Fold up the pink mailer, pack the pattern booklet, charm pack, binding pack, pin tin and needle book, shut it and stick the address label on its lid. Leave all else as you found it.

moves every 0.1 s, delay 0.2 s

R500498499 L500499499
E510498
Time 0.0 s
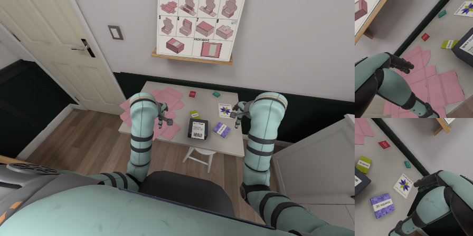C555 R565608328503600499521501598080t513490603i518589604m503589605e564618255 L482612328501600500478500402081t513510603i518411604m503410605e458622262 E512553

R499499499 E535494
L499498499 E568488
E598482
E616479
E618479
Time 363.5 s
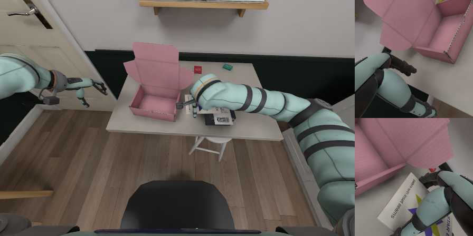C559 R514600327503600499499501600080t513483600i517596600m503590605e590570292 L418593326501600499441500419070t513503604i517422607m503418605e367543245 E500547

R453502516500508500500 Li500496498
R453502517501506501500 Li500496498
R453502517501504502500 Li500496498
R453502517501504501500 Li500496498
R455503517501504501500 Li500496498
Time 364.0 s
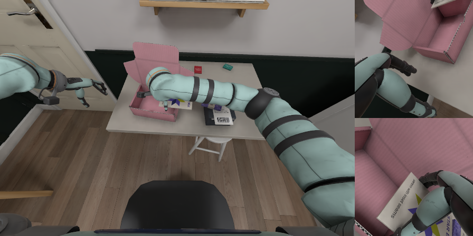C559 R487602337504600499514501599080t513483600i518596600m504591605e560568300 L418593326501600499441500419070t513503604i517422607m503418605e367543245 E500547

R462508515501503503500 Li500497498
R472516512502502506500 Li500497498
R488527507503501510500 Li500497498
R500535503503500513500 Li501496498
R505533502502499511500 Li501496498
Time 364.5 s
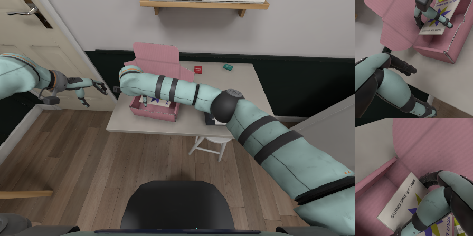C559 R466608345499600500520500598080t513483600i518596600m504591605e535566296 L418593326501600499441500419070t513503604i517422607m503418605e368543246 E500547

R504526500501499507500 Li500496498
R502518499501500504500t499504501i501497501m499497501 Li500496498
R501511500 Li500497498
R501505499 Li500497498
R502500499 Li500497498
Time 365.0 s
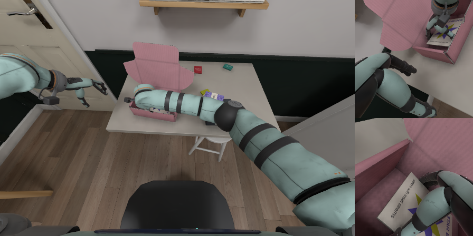C559 R466624346486599502520500598080t513483600i518596600m503591605e539575294 L418593326501600499441500419070t513503604i517422607m503418605e367543245 E500547

Li500496498
Li500496498
Rt500502500i500498501m499497500 Li501496498
Rt500501500i500499500m500499500 Li501496498
Rt500499500i500501500m500501500 Li500496498
Rt500498499i500501499m500502499 Li500496498
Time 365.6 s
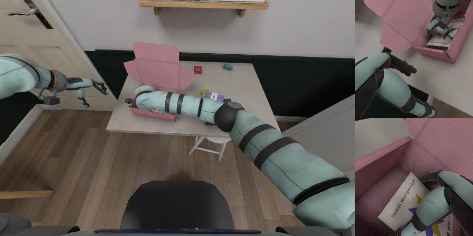C559 R467624346486599503520500598080t513484600i518596600m504591604e539576294 L418593326501600499441500419070t513503604i517422607m503418605e367543246 E500547

Rt499498499i500502499m500503499 Li500497498
Rt498498498i500502498m500503498 Li500497498
Rt500497498i500504497m500504498 Li500497498
Rt500498499i500502499m500504498 Li500496498
Ri500500501m500505497 Li500496498
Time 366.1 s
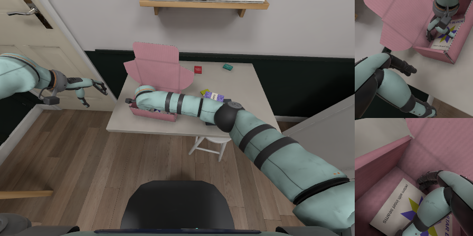C559 R467625346486599503520500598080t512481599i518599598m504594603e539576294 L418593326501600499441500419070t513503604i517422607m503418605e367543246 E500547

Rt500499500i500498502m500505497 Li501496498
Rm500505497 Li501496498
Li500497498
Rm500502498 Li500497498
Li500497498
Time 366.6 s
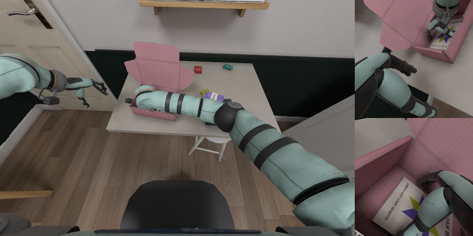C559 R467625346486599502520500598080t512479598i518599599m504600599e539576294 L418593326501600499441500419070t513503604i518422607m503418605e367543246 E500547

Li500496498
Rm499500500 Li500496498
R502498499 Li500496498
Rm499500501 Li500496498
Rm500499501 Li500496498
Li501497498
Li501497498
R501487498 Li500497498
R500467498i499500499e502486507 Li500496498
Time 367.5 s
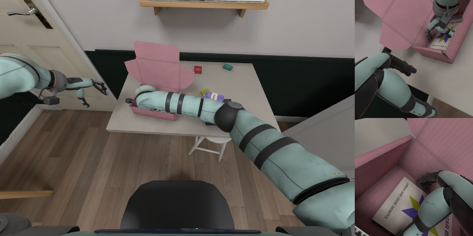C559 R467625346486599502520500598080t512479598i518599599m503601599e540576294 L418593326501600499441500419070t513503604i517422607m503418605e367543246 E500547

R501453497e502480509 Li500496498
R501450496e501480508 Li500496498
R511459492499501497500i500501500e507485507 Li500496498
R528475485498501494500e518494506 Li500496498
R539484481498501492500e527498505 Li500497498
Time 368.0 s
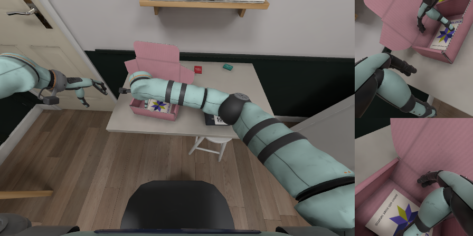C559 R467607345485599503520500598080t512479598i517598598m503600599e541569297 L418593326501600499441500419070t513503604i517422607m503418605e367543245 E500547

R542488480498501490500 Li501497498
R543490481498502491500 Li501497498
R544490483498503494500 Li500496498
R545491486498503496500 Li500496498
R548493488498504497500 Li500496498
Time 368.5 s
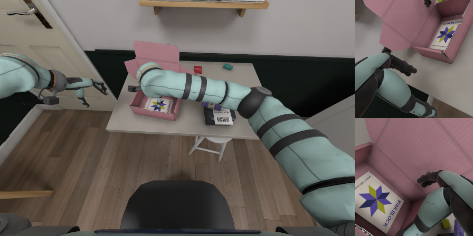C559 R486598336499600501522500598080t512479598i518599598m503600599e556567300 L418593326501600499441500419070t513503604i518422607m503418605e367543245 E500547

R550495489499504498500 Li500496498
R550495491499504499500 Li500496498
R550496496499504499500e542498488 Li500497498
R549498501499504499500e540504484 Li500497498
R547499504499504500500e537505482 Li500497498
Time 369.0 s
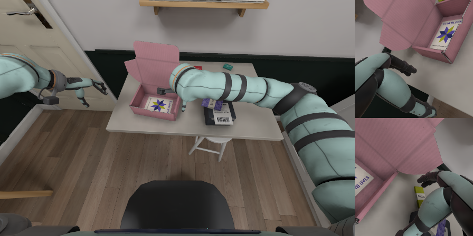C559 R512594330502600500528500596080t512479598i518599598m503600599e579562298 L418593326501600499441500419070t513503604i517422607m503418605e367543245 E500547

R545499507499504500500e534505481 Li501496498
R540501510499503499500e526507482 Li501496498
R532503515500502499500 Li500496498
R521503514 Li500496498
R509502506 Li500497498
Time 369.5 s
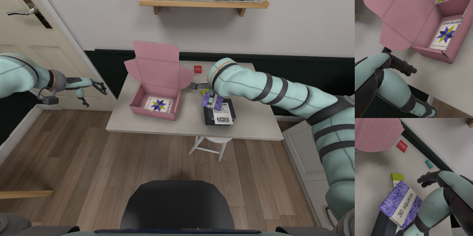C559 R537594333502600498534501594080t512479598i518599598m503600599e599564288 L418593326501600499441500419070t513503604i518422607m503418605e367543245 E500547

Li500497498
Li500497498
Li500496498
Li500496498
Li501496498
R500499499 Li501496498
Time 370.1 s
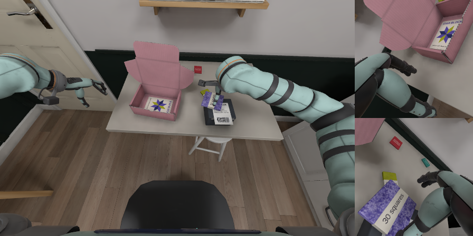C559 R542595337503600499535500594080t512479598i518599598m503600599e602566286 L418593326501600499441500419070t513503604i517422607m503418605e367543245 E500547

Li500496498
R500498499 Li500496498
Li500497498
Li500497498
R500501499t501502501i500498501m500498502 Li500497498
R500511499500501500500t501504502i500496502m500499501 Li500496498
R499520499t500502501i500499501m500498501 Li500496498
R499518499 Li500496498
R500514499 Li501496498
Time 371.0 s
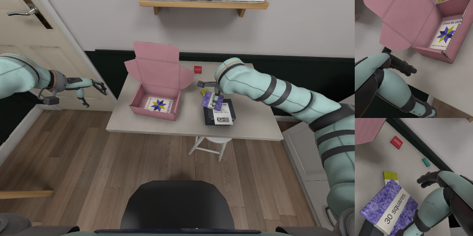C559 R542598337503600498536501593080t513480599i518598599m503599600e601567286 L418593326501600499441500419070t513503604i517422607m503418605e367543245 E500547

R500511498 Li501497498
R501509498 Li500497498
R501505499 Li500497498
Li500496498
Li500496498
